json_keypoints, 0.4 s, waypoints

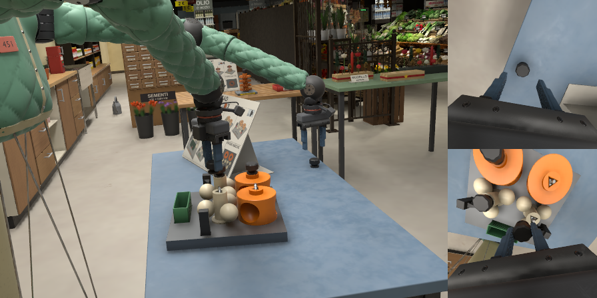R 678 -43 998, 0 0 -100, 68 -73 0, 34. L 970 439 904, 0 0 -100, -89 -46 0, 62. Base. Camera 869 -1137 1354, -14 95 -27, 99 12 -8
{"right": {"points": [678.3, -43.2, 1118.5, 659.6, -23.1, 998.5, 696.5, -62.8, 998.4]}, "left": {"points": [969.6, 438.9, 1024.0, 933.3, 420.0, 904.0, 1006.1, 458.0, 904.1]}, "base": [0.0, 0.0, 0.000]}

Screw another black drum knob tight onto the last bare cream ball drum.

{"right": {"points": [691.8, -63.7, 1111.0, 683.8, -56.9, 991.0, 698.8, -70.4, 991.0]}, "left": {"points": [970.1, 440.0, 1023.6, 933.8, 420.9, 903.6, 1006.6, 458.8, 903.6]}}
